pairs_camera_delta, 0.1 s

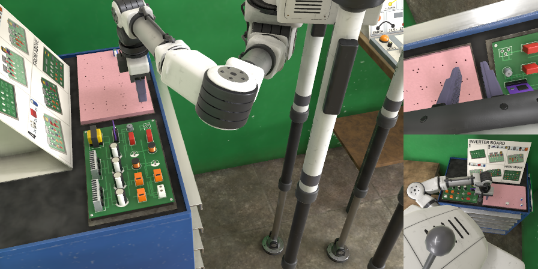R -153 -108 1116, 2 72 69, 23 67 -71, 32. Base. Camera 1732, -2 -72 -70

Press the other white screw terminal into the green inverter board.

position x=-12 y=-27 z=+31 rotation rx=+0.3 ry=-0.1 rz=+0.1 | base forward=+0 left=+0 turn_left=+0.0
